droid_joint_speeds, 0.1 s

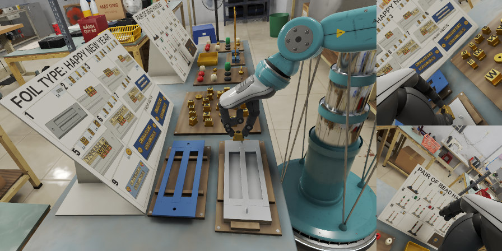R joints 41 8 -35 118 8 -114 38, 464 -89 320, 0 0 -100, 100 0 0, 96, tips 15 -12 123, 21 106 124, 4 106 125. L joints -38 32 10 119 13 -46 32, 267 400 58, 0 0 -100, -97 -26 0, 5, tips 16 -33 124, 16 -60 125, 7 -44 63. Torso joints 426. Base. Camera 170 822 379, 38 -73 -56, -92 -38 -13

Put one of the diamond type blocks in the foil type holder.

[0.00, 0.00, 0.00, -0.01, 0.00, 0.00, 0.00, 0.00, 0.000, 0.000, 0.000, 0.000, 0.000, 0.000, 0.000, 0.000, 0.000, 0.02, 0.09, 0.00, -0.31, 0.13, 0.27, -0.07, 1.00, 0.000, 0.000, 0.000, 0.000, 0.000, 0.000, 0.000, 0.000, 0.000, 0.000, 0.000, 0.000, 0.00]
